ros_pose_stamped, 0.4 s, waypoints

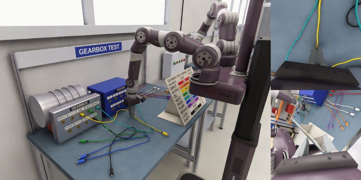R 346 -347 1213, 11 72 -68, 64 -58 -51, 50. L 463 230 892, 4 -1 -100, 21 98 0, 3. Base. Camera -156 966 1431, 58 -73 -36, -78 -62 0
right_pose: {position: {x: 0.3463, y: -0.3467, z: 1.2134}, orientation: {x: -0.869, y: -0.292, z: -0.183, w: 0.354}}
right_gripper: {position: 0.0497}
left_pose: {position: {x: 0.4631, y: 0.2295, z: 0.8918}, orientation: {x: 0.107, y: 0.994, z: -0.003, w: 0.022}}
left_gripper: {position: 0.0028}
base: {forward: 0.0000, left: 0.0000, turn_left: 0.000}

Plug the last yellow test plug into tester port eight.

right_pose: {position: {x: 0.3464, y: -0.3466, z: 1.2133}, orientation: {x: -0.869, y: -0.292, z: -0.183, w: 0.354}}
left_pose: {position: {x: 0.4831, y: 0.2309, z: 0.8753}, orientation: {x: 0.104, y: 0.994, z: -0.004, w: 0.034}}
left_gripper: {position: 0.0000}
base: {forward: 0.0000, left: 0.0001, turn_left: 0.000}
